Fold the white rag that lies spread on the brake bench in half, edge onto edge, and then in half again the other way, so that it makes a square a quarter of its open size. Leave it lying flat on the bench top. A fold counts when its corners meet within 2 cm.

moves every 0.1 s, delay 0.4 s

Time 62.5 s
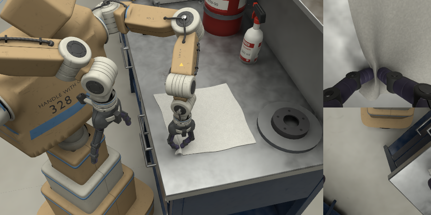C550 R466683378500600500555500584126t500426646i500574647e407597365 L517748417500600500598500520002t500508646i500490647e520652464

L522465516
L524466514
L527468509
L531471505
L535476500
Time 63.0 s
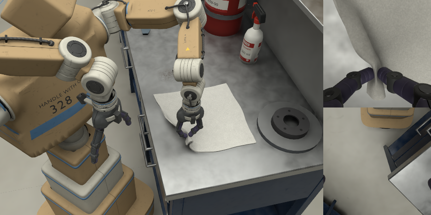C550 R466683378500600500555500584126t500426646i500574647e407597365 L525737423500600499598500520002t500508646i500490647e522646472

L536480495
L532485493
L525490493
L513494496
L503497499
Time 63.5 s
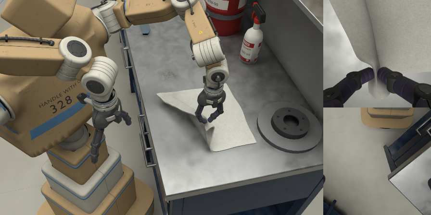C550 R466683378500600500555500584126t500426646i500574647e407597365 L543722427499600499598501521001t500508646i500490647e520638475

L499498500
hold
L498499501500500499500
L498499501
hold
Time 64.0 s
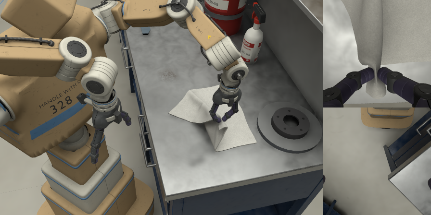C550 R466683378500600500555500584126t500426646i500574647e406597365 L552719424499600500598501520001t500508646i500490647e517638466

hold
hold
hold
L497499500
hold
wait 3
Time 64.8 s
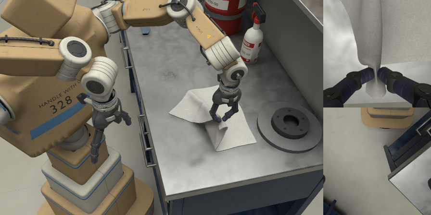C550 R466683378500600500555500584126t500426646i500574647e407597365 L552719424500600500598500520001t500508646i500490647e517638466

L507500503499500499500
L516503504498500497500
L524507505497500495500
L526511505496500494500
L524517505496501494500
L522522504496501493500
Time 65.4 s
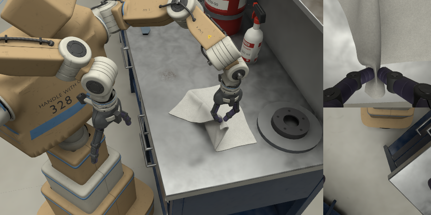C550 R466683378500600500555500584126t500426646i500574647e407597365 L554719425501600499598499520001t500508646i500490647e517638467

L518526503496500493500
L514526503496500494500
L513524503496500494500
L512522503496500495500
L511519503496500495500e505522507
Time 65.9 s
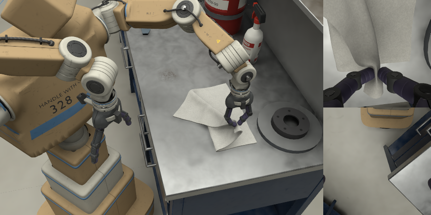C550 R466683378500600500555500584126t500426646i500574647e406597365 L568729427511599492598490520001t500508646i500490647e521645470

L510516503497500496500i500526486
L507509503498500497500t500493495i500515491
L504502501t500511499i500494498
L502498501t500522500i500479500
L502497500t500524501i500475501
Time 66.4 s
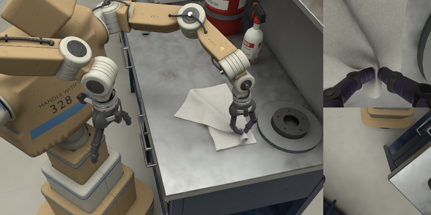C550 R466683378500600500555500584126t500426646i500574647e407597365 L577742429520597486596483521001t500509646i500490647e525656476

L503498501i500480501
L502498501t500506500i500491500
L502498501
L502497501t500499500
L502492501
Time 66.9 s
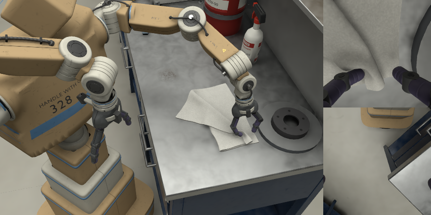C550 R466683378500600500555500584126t500426646i500574647e407597365 L579743429522596485596482521042t500531646i500472647e525657475

L501484501
L494476503
L485471507501500501500t500495500i500505500
L475469513503498504500
L465473517506497509500t500495500i500506500
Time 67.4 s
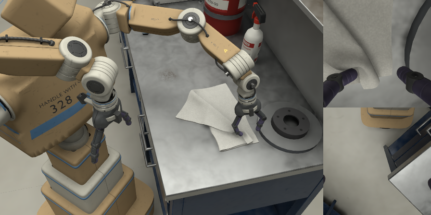C550 R466683378500600500555500584126t500426646i500574647e407597365 L582741430522596485596482521049t500533646i500467647e524658474

L458482520508496511500t500498500i500502500
L453491522508496512500t500495499i500508498
L452499524507496511500t500499500i500502500e499489515
L450503525506496510500t500493498i500510497e499490519
L449505525504496507500t500499500i500501500e501497526
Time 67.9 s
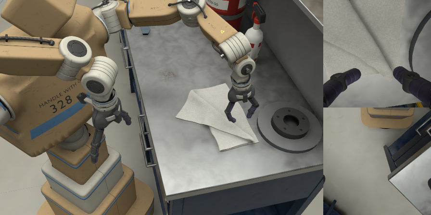C550 R466683378500600500555500584126t500426646i500574647e407597365 L570728435515598490597488523039t500528646i500472647e524647481

L450505524502496503500i500499501e500497530
L450506524501497501500t500502501e498495530
L452506524500497501500e498499526
L457505521500497502500i500499500e498501520
L466504516501497502500t500501500e499502512
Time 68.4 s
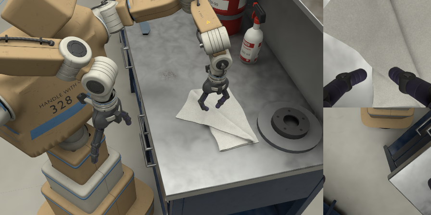C550 R466683378500600500555500584126t500426646i500574647e406597365 L545729448501600500596499529027t500523645i500479645e524642493

L480503509e501505506
L492500503e501503502
hold
hold
hold
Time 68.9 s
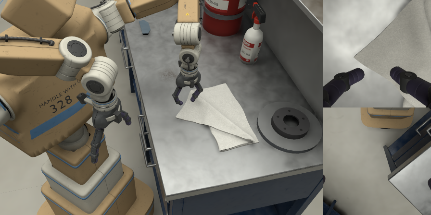C550 R466683378500600500555500584126t500426646i500574647e407597365 L523732458501600500594499534032t500525646i500476647e523641507

hold
hold
L499499499
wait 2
L498498499
hold
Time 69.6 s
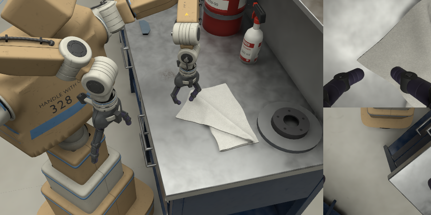C550 R466683378500600500555500584126t500426646i500574647e407597365 L523732458500600500594500534033t500525646i500476647e523641507

L498508498
L498526495499501499500
L498535494
L497531495
L497523497
L498514498499501499500
L498506499
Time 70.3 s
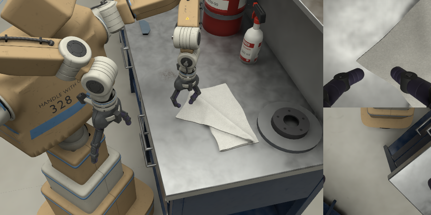C550 R466683378500600500555500584126t500426646i500574647e407597365 L523737457500600500594500534033t500525646i500476647e524645505

L498501500500500500500
L499501500
Li500498501
hold
Lt500496501i500504501
